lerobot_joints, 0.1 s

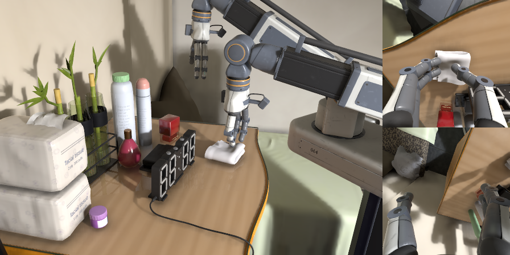R joints 57 120 77 0 -114 -124, 301 -554 185, 6 -8 -99, 39 92 -6, 126, tips 0 -75 146, 12 74 147, -12 74 147. L joints -54 102 131 2 -102 -97, 358 -273 55, -4 -2 -100, 88 47 -4, 19, tips 0 18 145, 12 -18 146, -12 -18 146. Torso joints 673. Camera 929 377 476, -50 -76 -41, -84 55 1
{"right_j1.pos": 56.8, "right_j2.pos": 119.7, "right_j3.pos": 77.0, "right_j4.pos": 0.0, "right_j5.pos": -113.8, "right_j6.pos": -124.1, "right_grip.pos": 100, "right_thumb_x.pos": 0.0, "right_thumb_y.pos": -74.9, "right_thumb_z.pos": 145.6, "right_index_x.pos": 11.5, "right_index_y.pos": 73.6, "right_index_z.pos": 146.7, "right_middle_x.pos": -11.5, "right_middle_y.pos": 73.6, "right_middle_z.pos": 146.7, "left_j1.pos": -54.1, "left_j2.pos": 102.3, "left_j3.pos": 131.4, "left_j4.pos": 2.4, "left_j5.pos": -102.5, "left_j6.pos": -97.1, "left_grip.pos": 15, "left_thumb_x.pos": 0.0, "left_thumb_y.pos": 18.2, "left_thumb_z.pos": 145.2, "left_index_x.pos": 11.5, "left_index_y.pos": -17.6, "left_index_z.pos": 146.3, "left_middle_x.pos": -11.5, "left_middle_y.pos": -17.6, "left_middle_z.pos": 146.4, "t1.pos": 672.9}

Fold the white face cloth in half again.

{"right_j1.pos": 56.8, "right_j2.pos": 119.7, "right_j3.pos": 77.0, "right_j4.pos": 0.0, "right_j5.pos": -113.8, "right_j6.pos": -124.1, "right_grip.pos": 100, "right_thumb_x.pos": 0.0, "right_thumb_y.pos": -74.9, "right_thumb_z.pos": 145.6, "right_index_x.pos": 11.5, "right_index_y.pos": 73.6, "right_index_z.pos": 146.8, "right_middle_x.pos": -11.5, "right_middle_y.pos": 73.6, "right_middle_z.pos": 146.8, "left_j1.pos": -54.1, "left_j2.pos": 107.5, "left_j3.pos": 139.6, "left_j4.pos": 2.4, "left_j5.pos": -107.7, "left_j6.pos": -96.9, "left_grip.pos": 48, "left_thumb_x.pos": 0.0, "left_thumb_y.pos": 43.6, "left_thumb_z.pos": 145.8, "left_index_x.pos": 11.5, "left_index_y.pos": -42.0, "left_index_z.pos": 146.9, "left_middle_x.pos": -11.5, "left_middle_y.pos": -42.1, "left_middle_z.pos": 147.0, "t1.pos": 672.9}
